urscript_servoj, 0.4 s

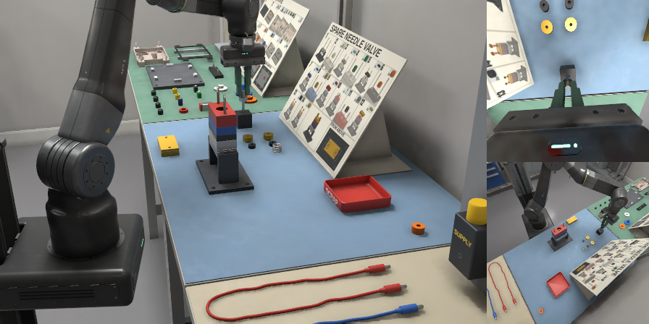R joints -56 35 68 0 77 -46, 424 415 103, 0 0 -100, -98 -20 0, 11. Torso joints 380. Base. Camera 363 -1150 598, 3 91 -41, 100 -4 -1
servoj([-0.9694, 0.6187, 1.1876, -0.0010, 1.3363, -0.8014])
rq_move(230)
set_torso([0.380])
set_base([0.000, 0.000, 0.0000])

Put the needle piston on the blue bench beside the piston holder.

servoj([-0.9707, 0.6264, 1.2020, -0.0009, 1.3134, -0.8001])
rq_move(239)
set_base([0.000, 0.000, 0.0002])
